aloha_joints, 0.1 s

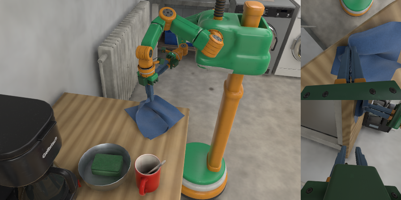R joints 63 39 -117 131 -42 -44 -2, 312 72 907, 50 83 -25, -1 30 95, 22. L joints 114 -21 117 110 69 73 162, 302 281 902, -10 -9 -99, -87 49 4, 2. Torso joints 769. Camera 145 1094 1516, 15 -78 -60, -98 -20 1
[1.989, -0.370, 2.046, 1.918, 1.206, 1.271, 2.833, 0.02, 1.096, 0.686, -2.048, 2.290, -0.730, -0.765, -0.037, 0.27, 0.769]

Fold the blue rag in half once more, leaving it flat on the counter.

[2.056, -0.327, 2.044, 2.035, 1.264, 1.289, 2.763, 0.00, 1.097, 0.686, -2.047, 2.289, -0.729, -0.765, -0.037, 0.27, 0.769]
